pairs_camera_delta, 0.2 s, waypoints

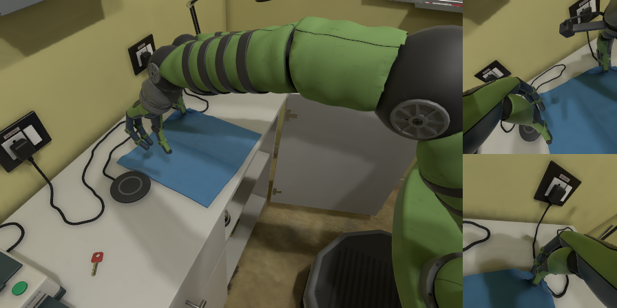R -159 -145 916, 3 74 67, -40 -60 69, 0, tips 14 31 146, 24 44 144, 7 46 144. L -179 -21 690, 7 72 70, 91 24 -33, 42, tips 15 -12 146, 23 -70 144, 6 -70 144. Camera 1379, 0 -70 -72

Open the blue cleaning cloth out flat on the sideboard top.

R: position x=+1 y=-7 z=-3 rotation rx=+3.8 ry=-1.1 rz=+1.1 thumb thumb_x=+3 thumb_y=+36 thumb_z=-6 index index_x=-6 index_y=-19 index_z=-10 middle middle_x=-1 middle_y=-12 middle_z=-7 | L: grip=-1 thumb thumb_x=+0 thumb_y=+0 thumb_z=+0 index index_x=+0 index_y=+0 index_z=+0 middle middle_x=+0 middle_y=+0 middle_z=+0
